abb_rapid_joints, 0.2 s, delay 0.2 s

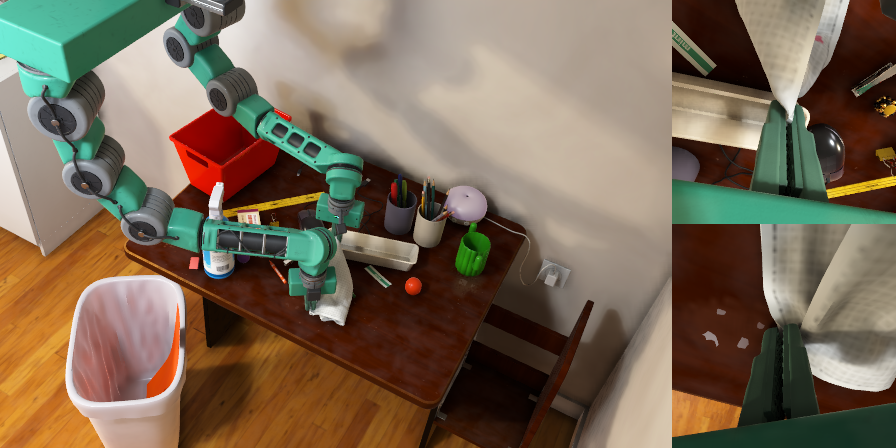R joints -25 9 14 66 148 108 44, 447 -11 747, -3 5 -100, 81 59 1, 3. L joints -11 -33 81 42 144 111 -99, 427 149 836, 0 0 -100, -96 -27 0, 2. Torso joints 423. Base. Camera 965 -1025 2184, -30 64 -70, 87 49 7
T_ROB_R: MoveAbsJ [-25.2,9.5,13.7,65.8,148.3,108.4,44.1], vmax, fine, tool0;
T_ROB_R: g_MoveTo 3.3;
T_ROB_L: MoveAbsJ [-11.3,-32.8,81.1,42.5,144.3,110.9,-99.2], vmax, fine, tool0;
T_ROB_L: g_MoveTo 1.8;
Set_torso [423.1];
Set_base [0.0,0.0,0.0];

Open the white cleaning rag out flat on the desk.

T_ROB_R: MoveAbsJ [-25.1,8.9,14.0,66.3,147.7,109.3,44.6], vmax, fine, tool0;
T_ROB_R: g_MoveTo 0.0;
T_ROB_L: MoveAbsJ [-11.4,-33.1,81.4,42.7,144.1,111.1,-99.7], vmax, fine, tool0;
T_ROB_L: g_MoveTo 0.2;
Set_base [-0.1,-0.1,0.0];
